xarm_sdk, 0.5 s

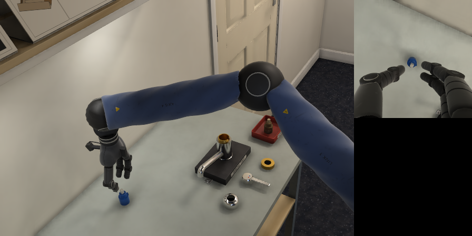R 900 148 970, 3 2 -100, 63 -78 0, 38, tips 0 -31 177, 15 30 178, -15 30 178. Camera -25 416 1896, 70 -39 -60, -56 -83 -10
arm.set_servo_cartesian([900.1, 148.2, 969.6, 179.8, -1.8, 39.2])
arm.set_gripper_position(215)
arm.move_thumb(0.0, -31.3, 176.8)
arm.move_index(15.2, 29.5, 177.8)
arm.move_middle(-15.2, 29.8, 177.7)

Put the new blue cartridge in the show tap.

arm.set_servo_cartesian([900.1, 151.6, 960.3, 179.5, -0.2, 40.2])
arm.set_gripper_position(217)
arm.move_thumb(0.0, -31.8, 176.5)
arm.move_index(15.2, 30.3, 177.5)
arm.move_middle(-15.2, 30.7, 178.0)
